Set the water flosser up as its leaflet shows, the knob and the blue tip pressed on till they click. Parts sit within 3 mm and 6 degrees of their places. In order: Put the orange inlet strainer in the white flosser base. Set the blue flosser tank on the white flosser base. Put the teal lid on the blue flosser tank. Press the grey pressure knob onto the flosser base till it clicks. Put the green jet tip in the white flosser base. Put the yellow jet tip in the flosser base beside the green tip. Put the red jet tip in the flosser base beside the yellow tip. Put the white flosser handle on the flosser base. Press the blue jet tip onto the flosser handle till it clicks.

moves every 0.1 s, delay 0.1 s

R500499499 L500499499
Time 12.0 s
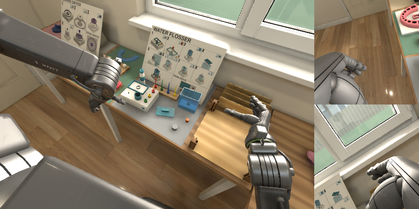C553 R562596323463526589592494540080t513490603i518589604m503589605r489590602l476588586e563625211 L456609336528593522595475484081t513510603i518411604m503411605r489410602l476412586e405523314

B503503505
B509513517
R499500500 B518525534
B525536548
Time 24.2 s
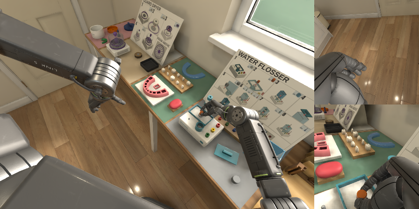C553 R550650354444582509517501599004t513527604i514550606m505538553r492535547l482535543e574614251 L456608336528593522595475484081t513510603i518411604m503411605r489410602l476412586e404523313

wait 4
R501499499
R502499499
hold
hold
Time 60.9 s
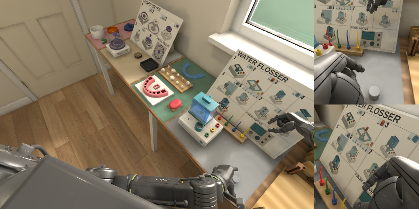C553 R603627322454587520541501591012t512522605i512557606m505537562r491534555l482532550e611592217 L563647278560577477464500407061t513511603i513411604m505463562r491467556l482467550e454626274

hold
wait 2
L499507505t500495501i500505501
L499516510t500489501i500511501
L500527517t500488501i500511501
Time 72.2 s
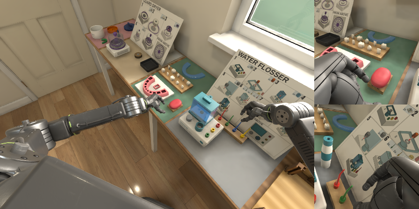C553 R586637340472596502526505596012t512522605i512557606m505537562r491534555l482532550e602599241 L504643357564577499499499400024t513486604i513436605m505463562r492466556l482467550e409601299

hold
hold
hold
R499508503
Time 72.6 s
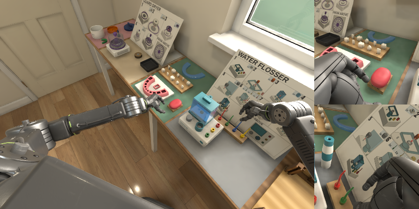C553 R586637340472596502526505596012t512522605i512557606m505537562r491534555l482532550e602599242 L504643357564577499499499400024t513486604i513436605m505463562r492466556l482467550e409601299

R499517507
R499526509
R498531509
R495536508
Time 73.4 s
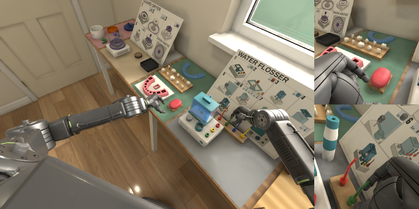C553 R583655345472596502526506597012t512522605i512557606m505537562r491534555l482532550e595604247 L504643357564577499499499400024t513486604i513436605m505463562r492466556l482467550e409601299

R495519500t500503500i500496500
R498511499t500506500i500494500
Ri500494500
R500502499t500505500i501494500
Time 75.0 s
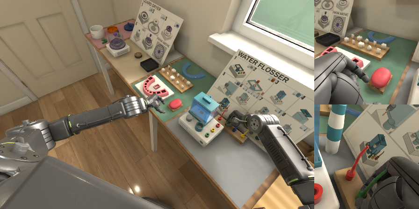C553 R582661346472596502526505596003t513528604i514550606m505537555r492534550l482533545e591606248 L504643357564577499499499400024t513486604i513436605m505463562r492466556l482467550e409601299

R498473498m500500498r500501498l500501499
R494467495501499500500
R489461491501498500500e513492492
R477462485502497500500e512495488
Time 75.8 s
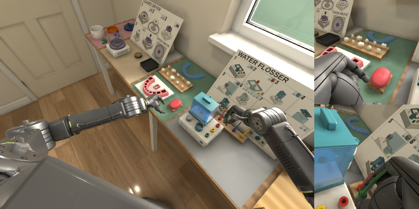C553 R568643337473596504522502597003t513528604i514550606m505538552r492535548l482535543e596605240 L504643357564577499499499400024t513486604i513436605m505463562r492466556l482467550e409601299

R452500469
R463505475501497500500
R474507482
R484506488
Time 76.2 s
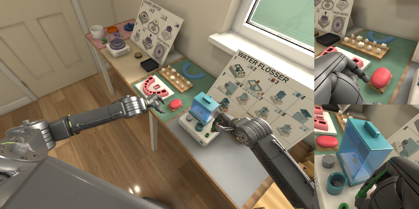C553 R555643329473596505520500598003t513528604i514550606m505538552r492535547l482535543e594609235 L504643357564577499499499400024t513486604i513436605m505463562r492466556l482467550e409601299

hold
hold
hold
hold
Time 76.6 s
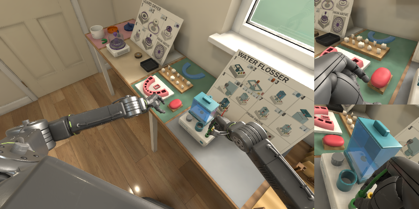C553 R552645327473596505519500598003t513528604i514550606m505538552r492535547l482535543e593610234 L504643357564577499499499400024t513486604i513436605m505463562r492466556l482467550e409601299

hold
R500502499
R499504499499500500500
R499506498
R499507498
R500507498
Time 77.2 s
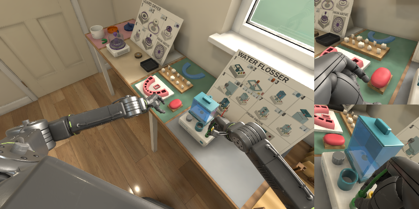C553 R552646327473596504519501598003t513528604i514550606m505538552r492535547l482535543e592611234 L504643357564577499499499400024t513486604i513436605m505463562r492466556l482467550e409601299

R500507499
R500507499
R500508499
R500508499
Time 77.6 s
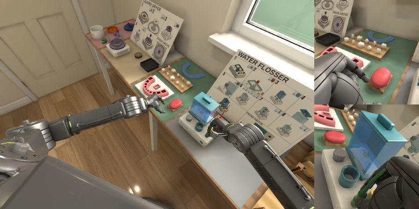C553 R552648327473596504519501598003t513528604i514550606m505538552r492535547l482535543e592611233 L504643357564577499499499400024t513486604i513436605m505463562r492466556l482467550e409601299

R500506499
hold
hold
R500501498
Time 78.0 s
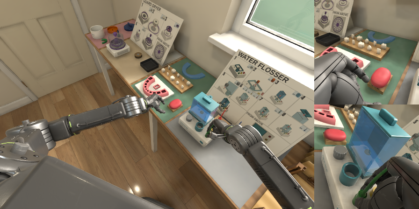C553 R552650327473596504519501598003t513528604i514550606m505538552r492535547l482535543e591612233 L504643357564577499499499400024t513486604i513436605m505463562r492466556l482467550e409601299

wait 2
R500500499t501506499i500493498
R500499499t500501500i500499500
Rt500499500i500501500
Rt500499500i500501500
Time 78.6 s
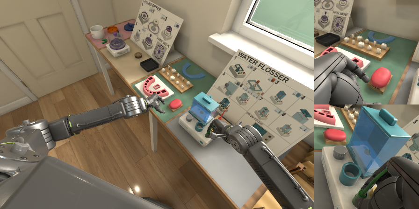C553 R552650327473596504519501598005t513527604i514552606m505538552r492535547l482535543e591612233 L504643357564577499499499400024t513486604i513436605m505463562r492466556l482467550e409601299

Rt500498500i500502500
R501499499t500497500i500502500
R509495498t500495500i500505499m500500502r500500501l500499502
R519491496t500496500m500499506r500499503l500499503
R535486493501502502500i499503500m500499507
R548483489502505505500i499501500m500499506r500499505l501499504
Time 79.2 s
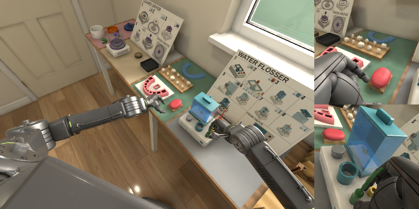C553 R555649326473596504519501598011t513523604i513556605m505538555r492535549l482534545e593611232 L504643357564577499499499400024t513486604i513436605m505463562r492466556l482467550e409601299

R560485486503509510500m500500502
R567490483504512514500m500500502r500500504l500499503e531475463
R570497482505515516500m500500502r500500502e527475462
R570505484506515516500r500500502l500500501
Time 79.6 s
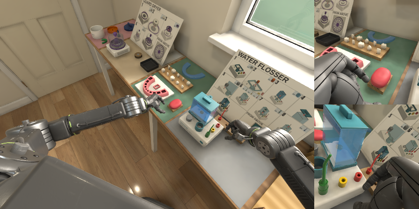C553 R571645323465593509526501596012t513522604i513558605m505537560r492534554l482533549e601604224 L504643357564577499499499400024t513486604i513436605m505463562r492466556l482467550e409601299

R561512491507514515500m500500502
R551517500506513513500
R538522510506512511500
R527525517505511509500
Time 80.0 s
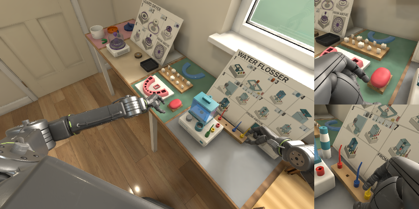C553 R593648320451584523542501591012t513522604i513558605m506536562r492534555l482533550e606599216 L504643357564577499499499400024t513486604i513436605m505463562r492466556l482467550e409601299

R516523518505508507500
R509518514503506505500
R503510508
R501504504501502501500
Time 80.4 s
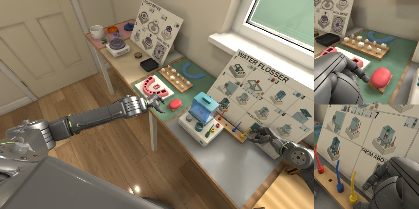C553 R599655326446578531550500586012t513522604i513558605m506537563r492534555l482533550e603602220 L504643357564577499499499400024t513486604i513436605m505463562r492466556l482467550e409601299

hold
hold
hold
R496505501
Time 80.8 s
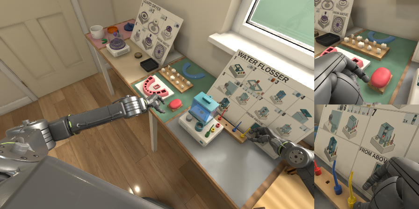C553 R599656327446578532551500586012t513522604i513558605m506537563r492534555l482533550e603603220 L504643357564577499499499400024t513486604i513436605m505463562r492466556l482467550e409601299

R494510503
R491514505
R490514505
R489512505
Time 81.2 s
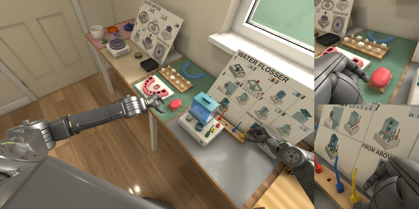C553 R597659328446578532551500586012t513522604i513558605m506537563r492534555l482533550e602604222 L504643357564577499499499400024t513486604i513436605m505463562r492466556l482467550e409601299

R491509504t500503500i500498500
R494505502t500505500i500495500
R497503500
Rt500504500i501495500
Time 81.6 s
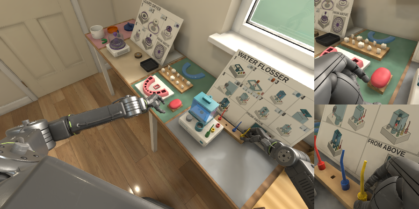C553 R595662329446578532551500586008t513525604i513555605m506537563r492534555l482533550e599606224 L504643357564577499499499400024t513486604i513436605m505463562r492466556l482467550e409601299

Rt500504500i501495500
Rt500504500i501495500
Rt500501499i500498499
Rt500506498i500494498m500500499r500500499
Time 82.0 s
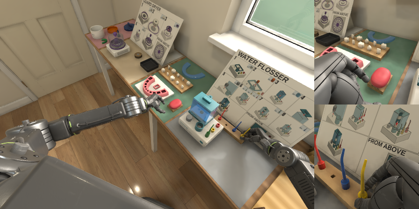C553 R595662329446578532551500586004t513527605i513552606m506537563r492534555l482533550e599606224 L504643357564577499499499400024t513486604i513436605m505463562r492466556l482467550e409601299

Rt500511496i501490496m500500497r500500497l500500498
Rt501512496i502489496l501500498
Ri502489496m500500497
Rm500500497r500500498l501501498
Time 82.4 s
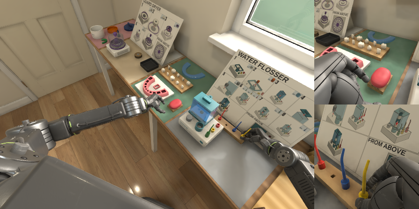C553 R595662329446578532551500586002t513528604i513550605m506537560r492534553l482533548e599606224 L504643357564577499499499400024t513486604i513436605m505463562r492466556l482467550e409601299

Rt501509497i501491497r500500498
R499496499t500504499i500496499m500500497r500500498l500500498
R499490499r500500498l500500498
R498482499r500501498
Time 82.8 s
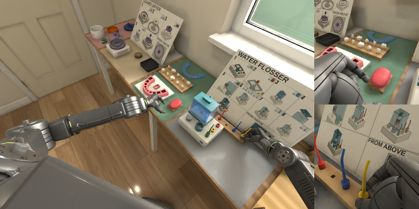C553 R595662329446578532551500586003t513528604i513551605m506537557r492534551l483533546e599606224 L504643357564577499499499400024t513486604i513436605m505463562r492466556l482467550e409601299

R496476499t501505499
R488470498
R477465497t501506499i501495499
R463464498t501507498i501493498l500501500
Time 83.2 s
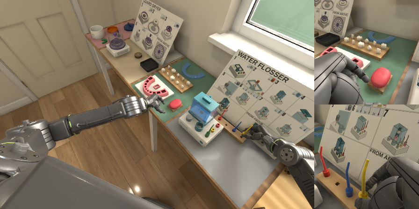C553 R592653329446578532551500586003t513528604i513551605m506537556r492535549l482534545e601605221 L504643357564577499499499400024t513486604i513436605m505463562r492466556l482467550e409601299

R451468500t500508498i501492498m500500499
R442475503t500509497i501491497m500501498r499501499l500501499
R439482506t501510497i502490497r499501498
R442490508t501511496i502489496m500501498
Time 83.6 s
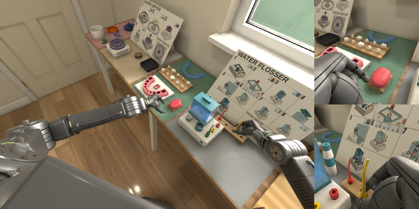C553 R575644330446578532551500586003t513528604i513551605m506538554r491536548l482535544e595610221 L504643357564577499499499400024t513486604i513436605m505463562r492466556l482467550e409601299

R450497508l500500499
R462503506
R474505504501499500500t501507498i501493498
R484505502t500504499i500496499
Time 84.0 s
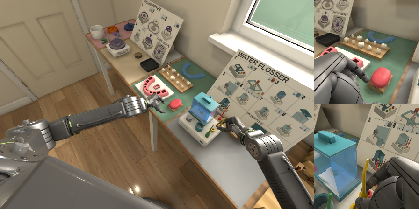C553 R562644332446578532551500586003t513529604i513550605m506538553r491536547l482535543e589615223 L504643357564577499499499400024t513486604i513436605m505463562r492466556l482467550e409601299

Rm500499501r500500501l500500501
Rt501504499m500499502r500500502l500500502
hold
hold
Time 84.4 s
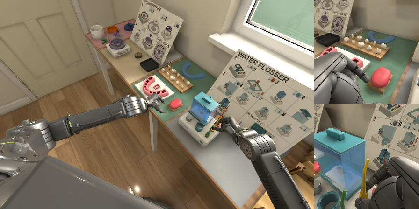C553 R559645333446578532551500586003t513528604i513551605m506537555r491536549l482535545e586616224 L504643357564577499499499400024t513486604i513436605m505463562r492466556l482467550e409601299

R500500499
R501502500
R501504500
R501505500
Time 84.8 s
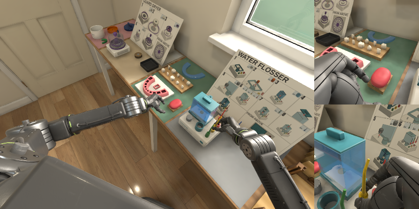C553 R559645333446578532551500586003t513528604i513551605m506537555r491536549l482535545e586616224 L504643357564577499499499400024t513486604i513436605m505463562r492466556l482467550e409601299

R500506499
R500507499
R500507499
R500507499
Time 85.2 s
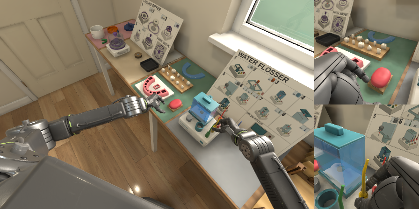C553 R559648333446578532551500586003t513528604i513551605m506537555r491536549l482535545e586617224 L504643357564577499499499400024t513486604i513436605m505463562r492466556l482467550e409601299

R500507499
R500507499
R500505499
hold
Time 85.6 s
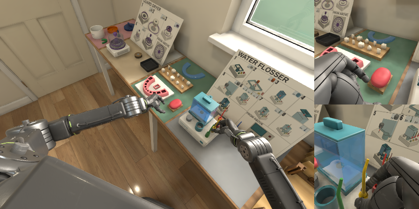C553 R559650333446578532551500586003t513528604i513551605m506537555r491536549l482535545e585617224 L504643357564577499499499400024t513486604i513436605m505463562r492466556l482467550e409601299

Rt499505499m500500501r500499501l501499500
R500501499t499506499i501494498r500499500
Rt499507498i501493497
Rt499508497i501491497m500500499r500501498l500501499
Rt500505499i501495499r500501499l500500499
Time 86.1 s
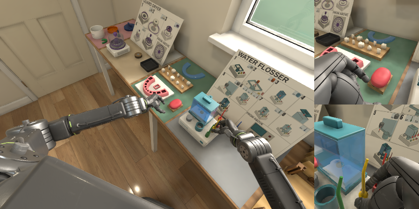C553 R559650333446578532551499586003t513528604i513550605m506537556r491535550l482534545e585617224 L504643357564577499499499400024t513486604i513436605m505463562r492466556l482467550e409601299

R500500499t500501500i500500501m500500499r500500501l500500501
Rt500499500i500501500m500500501l500499501
Rt500498500i500502500m500500501
R500499499t500497500i500502500
Rt500497500i500503500
R503497497t500496500i500504500m500500502r500500501l501500501
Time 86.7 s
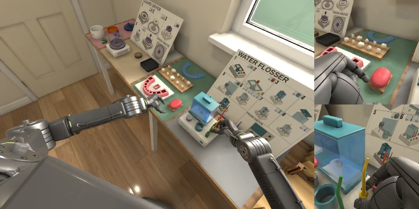C553 R559651333446578532551500586006t513526604i513552606m506537556r492535550l482534545e585617224 L504643357564577499499499400024t513486604i513436605m505463562r492466556l482467550e409601299

R510494493i499504500m500501503r500500502l500500502
R517490492499501499500t499498500m499501503r500500503l500500503
R523487494498501497500m499500502
R527485502496502493500m500500502
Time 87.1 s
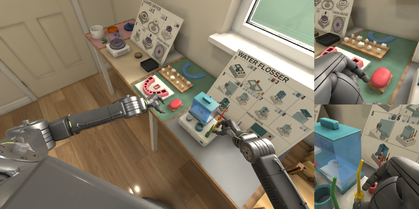C553 R563649331447578532551500586012t513522604i513557606m505538559r492535553l482533548e588615222 L504643357564577499499499400024t513486604i513436605m505463562r492466556l482467550e409601299

R530484515494503490500m500500502r500500502l500500501
R530488528492505488500
R527495540491506486500e499490551
R523504544490506485500m500500501r500499501l501500501
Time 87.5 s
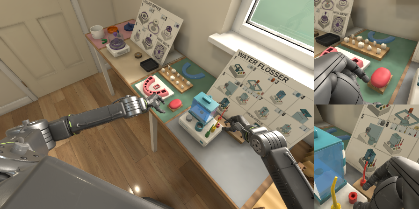C553 R572645337456585528554500584013t513522604i512557606m505538561r492535555l481533549e590613232 L504643357564577499499499400024t513486604i513436605m505463562r492466556l482467550e409601299

R517512539491505487500
R512516529494503490500
R507516518497502494500m500499501
R504512509
